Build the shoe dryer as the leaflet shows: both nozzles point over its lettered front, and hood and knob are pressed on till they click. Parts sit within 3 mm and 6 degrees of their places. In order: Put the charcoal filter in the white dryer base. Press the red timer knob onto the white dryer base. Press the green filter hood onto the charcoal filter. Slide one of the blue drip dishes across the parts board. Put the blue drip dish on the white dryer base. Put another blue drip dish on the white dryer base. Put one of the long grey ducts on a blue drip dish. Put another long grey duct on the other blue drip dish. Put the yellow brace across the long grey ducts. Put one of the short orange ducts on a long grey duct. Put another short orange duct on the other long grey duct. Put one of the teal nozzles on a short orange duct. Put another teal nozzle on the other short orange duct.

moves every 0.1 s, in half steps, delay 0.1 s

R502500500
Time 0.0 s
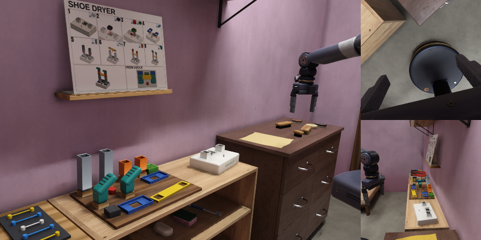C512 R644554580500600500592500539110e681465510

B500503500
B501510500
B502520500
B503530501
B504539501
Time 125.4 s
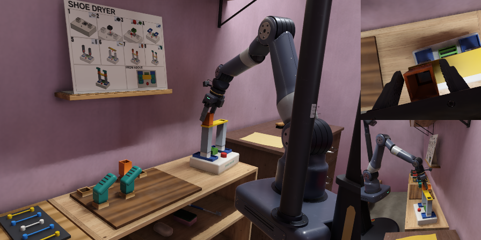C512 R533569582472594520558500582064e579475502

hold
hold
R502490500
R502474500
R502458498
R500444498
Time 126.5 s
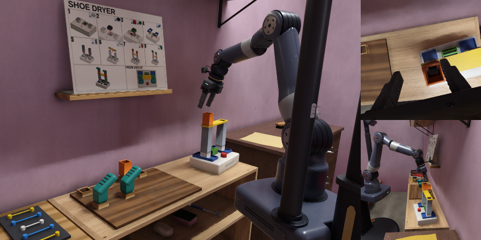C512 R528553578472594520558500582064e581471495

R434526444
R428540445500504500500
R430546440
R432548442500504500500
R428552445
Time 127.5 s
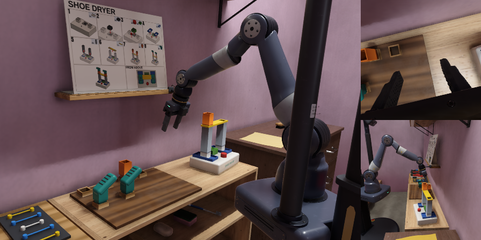C512 R490576549474594522563500577064e562475491

R430556446500504502500
R432554446500504502500
R430552444500504502500
R430552444500504500500
R434550446
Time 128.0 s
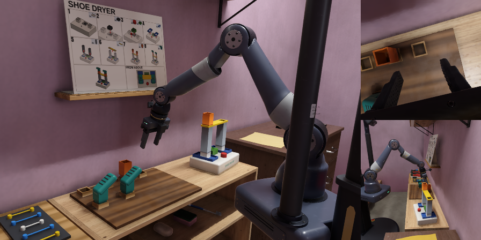C512 R470591535475594523566499575064e546484489

R443544450498502502500
R451534455498502502500
R464524466
R474514476
R487506487
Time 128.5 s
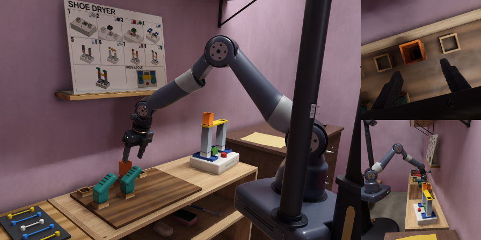C512 R457602523475594523568500574064e534494486

hold
hold
hold
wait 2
R504498502
hold
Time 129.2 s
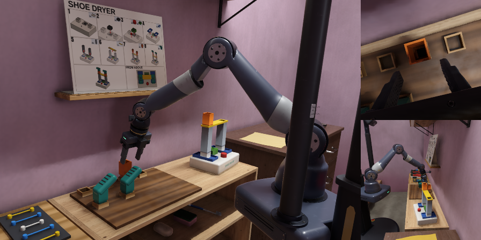C512 R455602522475594523568500574064e533495485

hold
hold
R492510507
R483526517502502500500
R474540526
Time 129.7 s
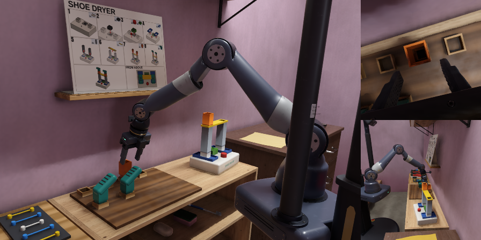C512 R454604524475594523568500574064e532496486

R470544528
R478534524
R487522517
R495508508
hold
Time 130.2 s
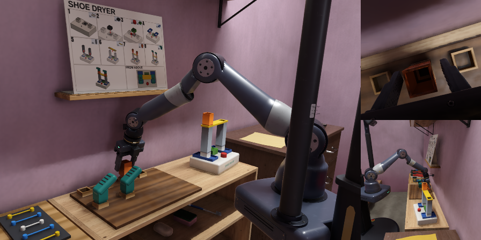C512 R448613530475594524568499573064e525506490

hold
hold
R502498498500500500460
R502498498500500500460
R502498500500500500460
R502498500500500500460
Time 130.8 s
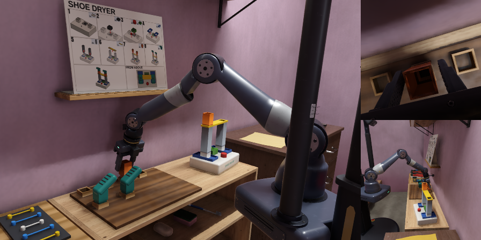C512 R448613530475594524568499573052e525507490

R502498500500500500460
R502498500500500502490
R502498500500500502490
R502498500500500500490
hold
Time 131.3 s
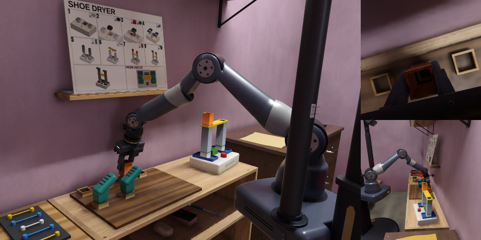C512 R448613530475594524568500573037e525507490

hold
R502490498
R502478500
R504466500
R506464502
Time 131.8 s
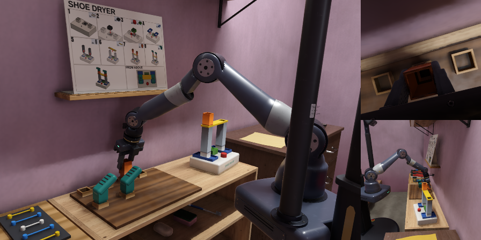C512 R448611530475594524568500573037e526506490

R510470501500500502500
R514480503
R512488503
R508494501
hold
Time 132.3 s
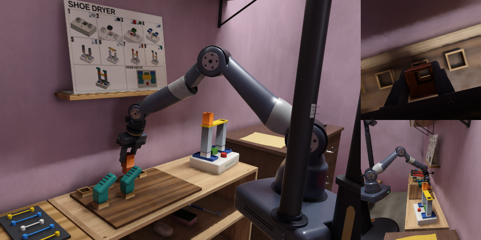C512 R450605530474594524568500573037e529501489

hold
R502498500
R510494501
R522488507
R543480515500500502500
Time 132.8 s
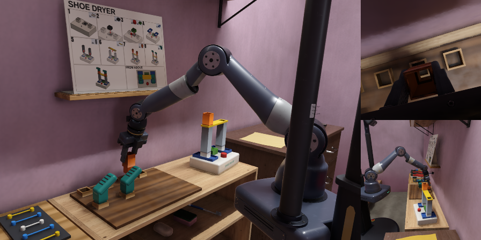C512 R451604531474594524568500573037e530500489

R564472522
R582464529500498500500
R592464532
R598464534498498498500
R598464534498498496500
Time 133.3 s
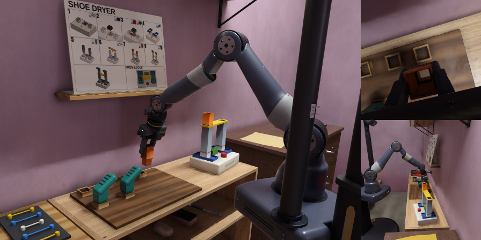C512 R471596538473593523567501574037e542489491

R599462536498496496500
R596464534
R596464534498498498500
R596462534498498498500
R596462532498496498500
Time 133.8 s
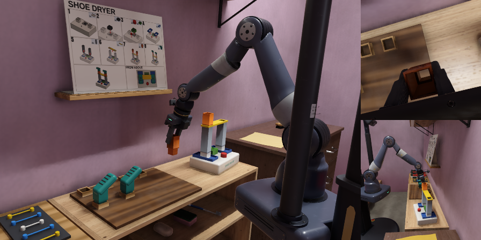C512 R497587547474594521565501576037e559477492

R598464532
R596464534498498496500
R593466536498498496500
R593464542500496498500
R589460548500496498500
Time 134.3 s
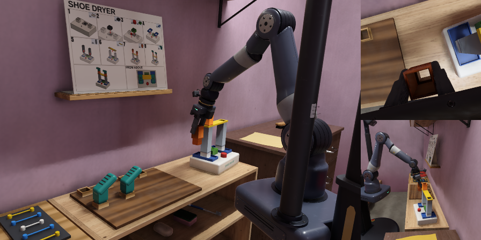C512 R523577556475595518563501578037e575471491

R586456554500496498500
R580458559500496498500
R575458567
R565460578500496498500
R554462585502496500500
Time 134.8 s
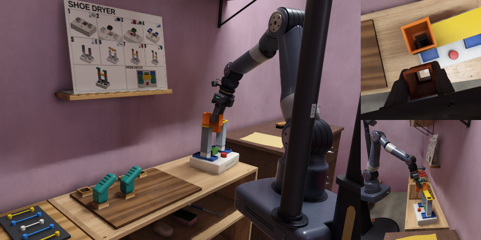C512 R545566573476595517560501580037e585469492

R544466589
R534468594502498500500
R525472601504498502500
R517480599504498502500
R510490588504498502500
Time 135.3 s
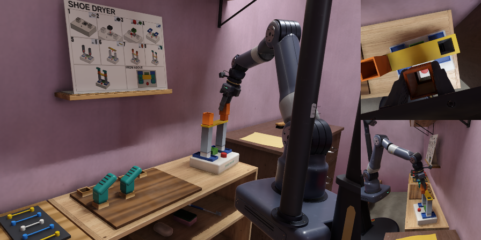C512 R554558598474595518558500582037e587476507

R505496570504500504500
R501500546
R500502528502500504500
R499508512502500502500
R500510502
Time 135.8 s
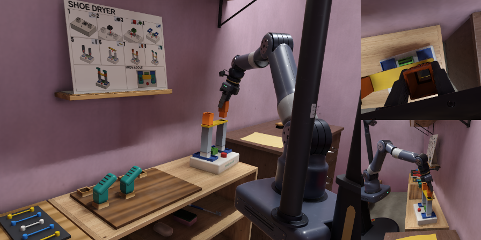C512 R555558613472594519557500582037e587485520

hold
hold
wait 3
R502498496
hold
R500498496
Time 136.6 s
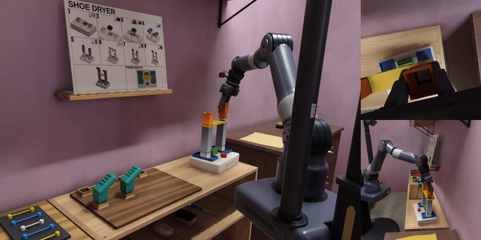C512 R555559613472594520557500582037e587486520

hold
hold
R502500496514500503500
R502504494526500504500
R503506490526500504500
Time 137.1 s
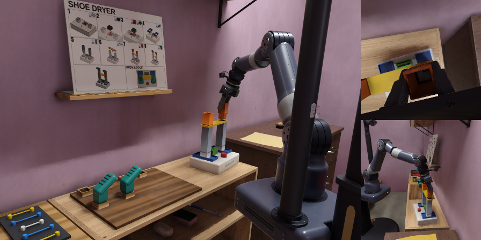C512 R555559613471592526557495582037e587484518

R503510490520500505500
R503506488
R503500488502500500500
R502498498488500497500
R501502508476500496500
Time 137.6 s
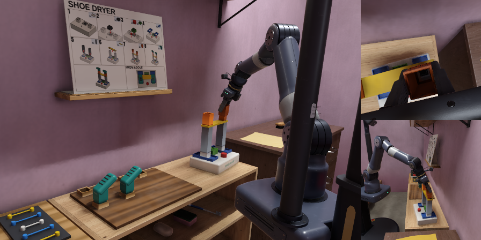C512 R555561610469588536558487581037e588479511

R499506512474500496500
R499510510480500497500
R500514504490500499500
R502518500
R502518498500500500500
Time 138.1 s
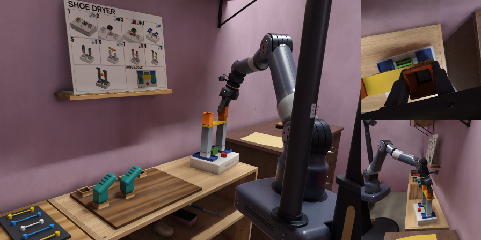C512 R555564613472594520557500582037e587486520

R502518498
R500518498
R500512498
R500506498
hold
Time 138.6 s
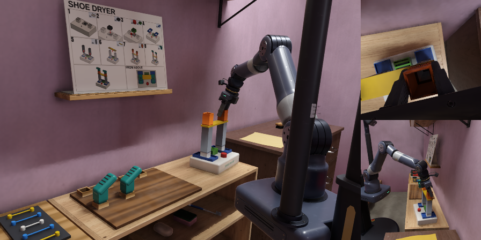C512 R555568613472594520557500582037e586487522

R502500498
hold
R502500498500500500531
hold
R500500498
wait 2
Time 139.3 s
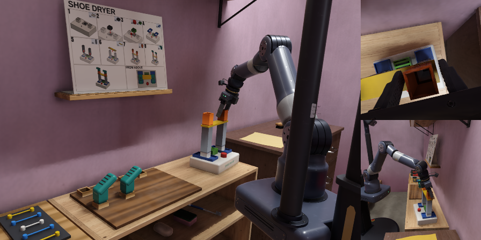C512 R555569612472594520557500582063e586487522

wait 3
R502496498
R502482498
R502466498
R502450498
R500438496
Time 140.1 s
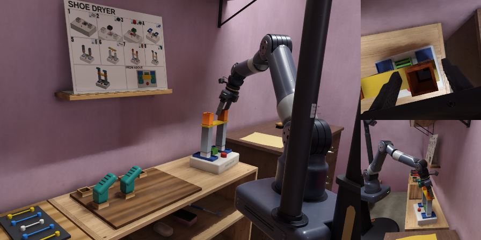C512 R555565612472594520557500582068e586486521

R493432488500496500500
R482436475498490498500
R465452456498484496500
R450468439498480496500
R441490424498474494500
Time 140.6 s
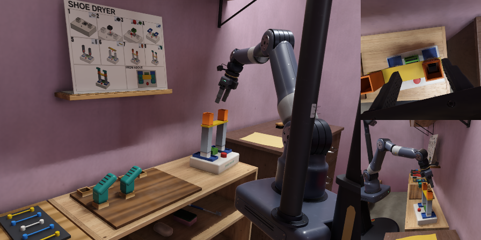C512 R551550607472594517552499586068e585482515

R436506416498472494500
R436520418496470494500
R439526420495468492500
R436532418497466492500
R436536416497466492500
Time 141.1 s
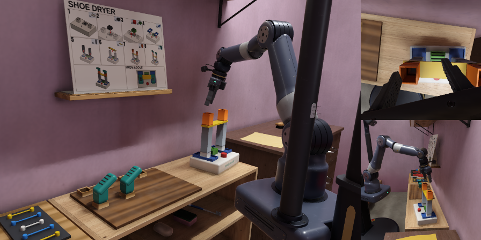C512 R534552587475596508528500596068e579477506

R438538416497466492500
R443536422499466492500
R441534422499464492500
R441534424499464492500
R443538422501464492500
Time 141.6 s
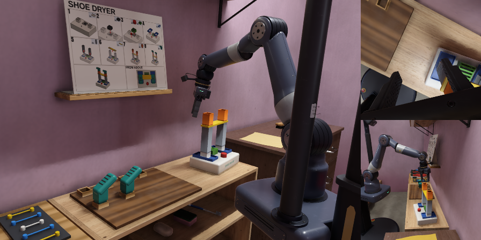C512 R516562565481598499495500600068e572475499

R445540421501464492500
R447540423501466492500
R447542423502466494500
R445542423502466494500
R445540423504466494500
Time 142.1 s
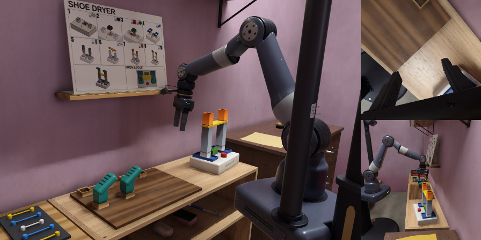C512 R501574544490599496463500593068e562477494

R445538423504470494500
R443538422504470494500
R439540424504470496500
R441540428504472496500
R439538426504476496500
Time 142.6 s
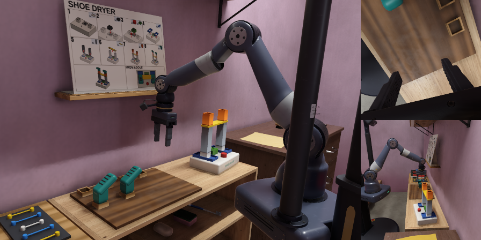C512 R484585524497600498437500578068e549482489

R435534424504480498500
R435530426502488500500
R439528428
R448526437
R459522455
